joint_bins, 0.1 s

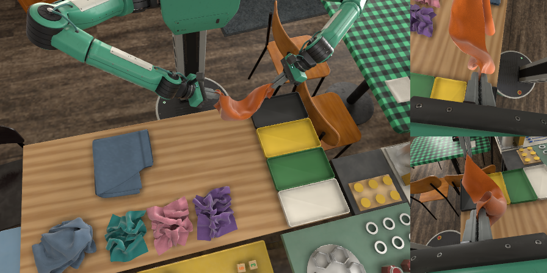R joints 121 41 -131 118 -14 22 -75, 502 -32 410, 0 82 -57, 100 0 0, 2. L joints 88 68 -86 120 -67 65 -43, 486 216 376, 0 -58 -82, -100 0 0, 3. Torso joints 781. Base. Camera 1034 -239 1293, -39 13 -91, 25 97 3

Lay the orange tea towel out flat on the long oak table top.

128 128 128 128 128 128 128 7 128 128 128 128 128 128 128 8 128 128 128 128
